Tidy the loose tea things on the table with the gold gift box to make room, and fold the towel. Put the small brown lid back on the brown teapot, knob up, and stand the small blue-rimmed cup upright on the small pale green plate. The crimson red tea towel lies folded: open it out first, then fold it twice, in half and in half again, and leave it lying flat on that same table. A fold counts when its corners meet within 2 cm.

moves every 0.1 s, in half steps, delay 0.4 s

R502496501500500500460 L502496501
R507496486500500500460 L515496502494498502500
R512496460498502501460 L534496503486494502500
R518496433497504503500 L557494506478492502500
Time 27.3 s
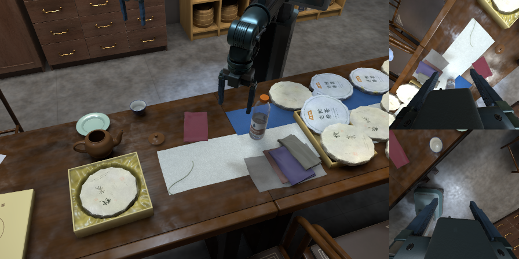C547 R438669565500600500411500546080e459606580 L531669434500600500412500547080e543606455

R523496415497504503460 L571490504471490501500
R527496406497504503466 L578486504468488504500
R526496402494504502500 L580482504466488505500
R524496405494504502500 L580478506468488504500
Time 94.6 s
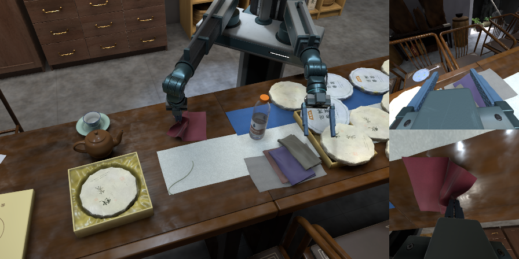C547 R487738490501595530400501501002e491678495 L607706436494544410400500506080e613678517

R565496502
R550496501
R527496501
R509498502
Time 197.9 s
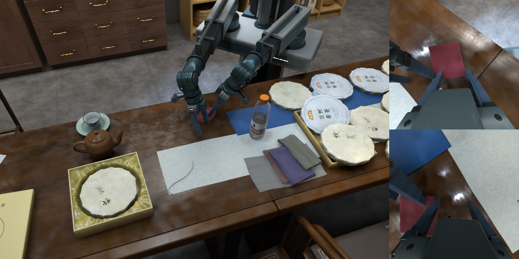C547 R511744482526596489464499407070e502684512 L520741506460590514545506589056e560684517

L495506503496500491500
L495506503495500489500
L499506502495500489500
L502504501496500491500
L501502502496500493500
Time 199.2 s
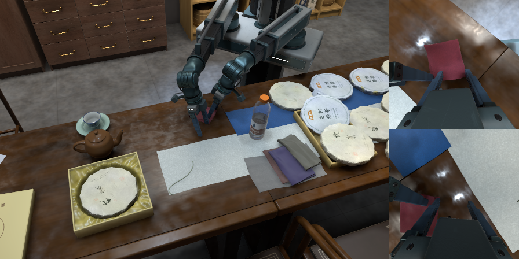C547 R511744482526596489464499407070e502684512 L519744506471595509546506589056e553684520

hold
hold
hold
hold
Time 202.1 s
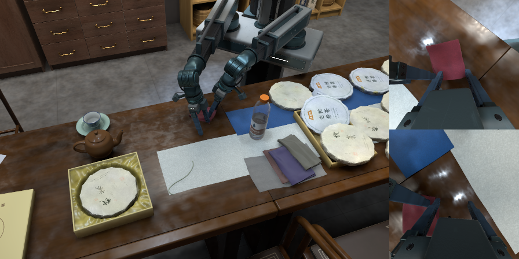C547 R512744483526596490464500407070e503684514 L519743506466594504544512589056e556684523

L494498485507500496500
R503498503
hold
hold
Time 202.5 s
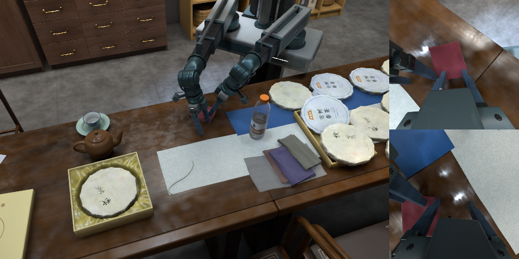C547 R512744483526596490464500407070e503684514 L519741506461591515546505589032e558684516

L501498502
hold
hold
hold
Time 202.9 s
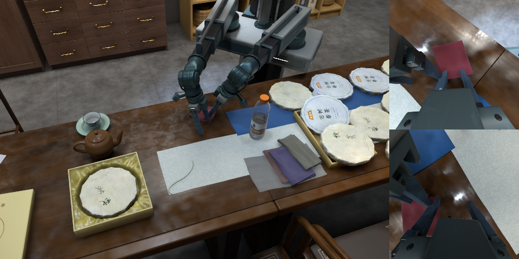C547 R512744484526596490464500407070e503684514 L518741504463591518546501589030e556684512

R502492501 L501494502
R502478501e501482504 L501480502e498482501
R501462502e501466504 L501462502e500466500
R501450502e501456502 L501452502e499456498
R501452502e500456500 L501454502e499456498
R501466502e500468500 L501466502e498468499
hold
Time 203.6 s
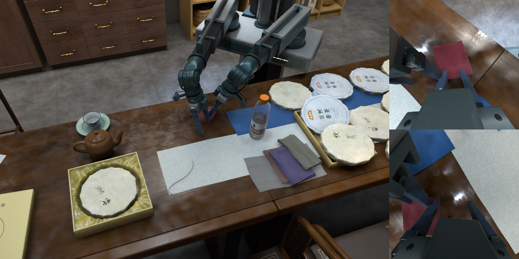C547 R513743483526596490464500407070e503683514 L518740504463591518546501589030e556683513

R500496500
hold
hold
R477496492500500500510 L516498529500502500540
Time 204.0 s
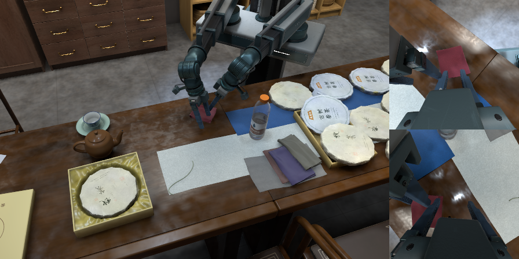C547 R513734484526596489464499407070e503674515 L518731504463591518546501589030e556674513

R454496481 L528498551500502500540
R461496485 L522498544500500500540
L507498517500500500540
L501498502500500500534
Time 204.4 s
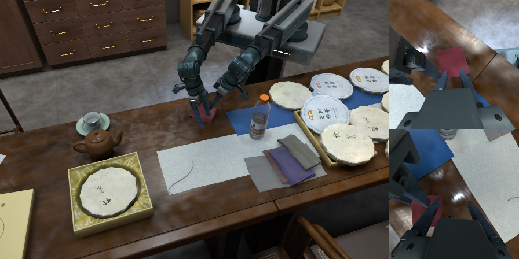C547 R512734484526596489464499407070e503674514 L518731504463591518546501589030e556674513

hold
hold
hold
hold
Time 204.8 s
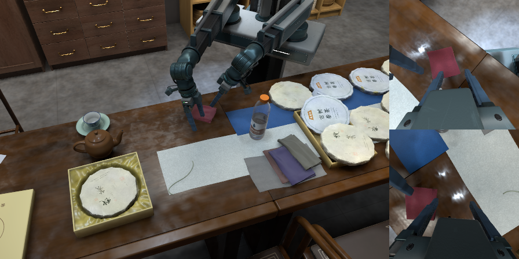C547 R506734481526596489464499407080e497674511 L522731511463591518546501589060e560674520

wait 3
R501492502 L501494502
R501482502e500486500 L501482502e500486500
R501468502e500470500 L501468502e500470500
R502452501e498460501 L501452502e504460499
R502440501e497454503 L501442502e506454498
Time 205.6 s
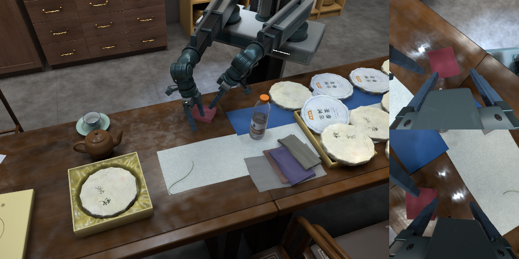C547 R506734481526596489464499407080e498674511 L522731511463591518546501589080e560674519

R501438502e495454503 L502438501e506454498
R501440502e496454501 L502442501e504454499
R501442502e498454501 L501442502e500454500
R500440500e498454501 L501442502e500454500
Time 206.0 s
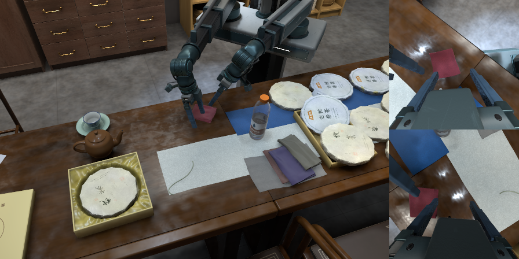C547 R506729481526596489464499407080e498669512 L522726511463591518546501589080e560669519

R500440500e498454501 L500442500e502454499
R501440502e498454501 L500442500e500454500
R501448502e504454499 L501450502e496454501
R501462502e506464498 L501464502e495464503
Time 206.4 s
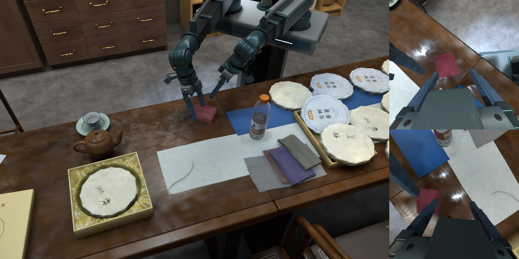C547 R506719481527596489464499407080e497658512 L522715511462591519546501589080e561658519

hold
hold
hold
hold
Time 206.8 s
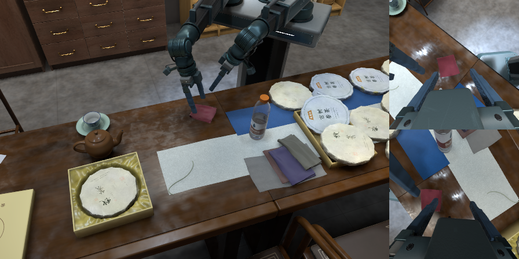C547 R506709481527596489464499407080e497648512 L522706511462591518546501589080e560648519

hold
hold
hold
hold
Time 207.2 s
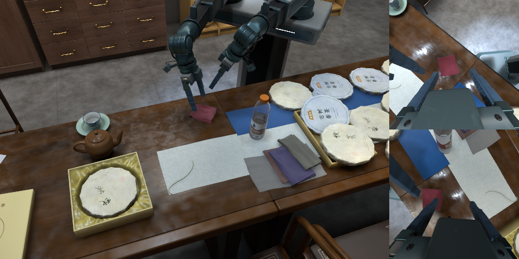C547 R506707481526596489464499407080e498646511 L522704510463591518546501589080e560646519

hold
hold
hold
hold
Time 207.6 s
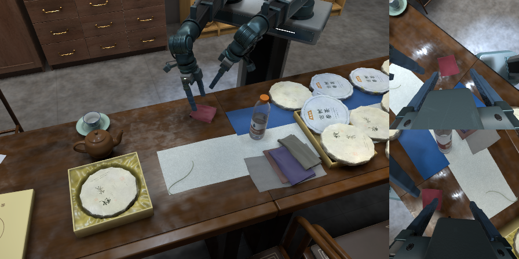C547 R506707481526596489464499407080e498646511 L522704511463591518546501589080e560646519

hold
hold
hold
hold
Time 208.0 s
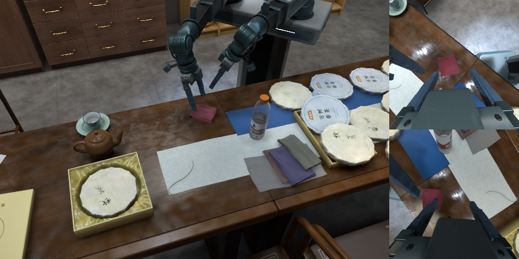C547 R506707481526596489464499407080e498646511 L522704511463591518546501589080e560646519

done
